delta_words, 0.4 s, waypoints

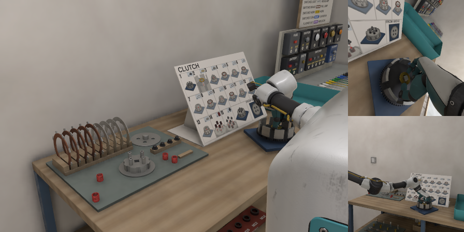R 374 467 1040, -1 100 0, 50 1 87, 19, tips 17 23 107, 17 70 108, 6 44 65, -10 42 57, -22 41 52. Base. Camera 512, 0 37 93, 100 1 0

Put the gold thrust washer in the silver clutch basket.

R down 8 tipaway 0 close 15t500503499i501496499m500500500r500500500l500500500 B500500500
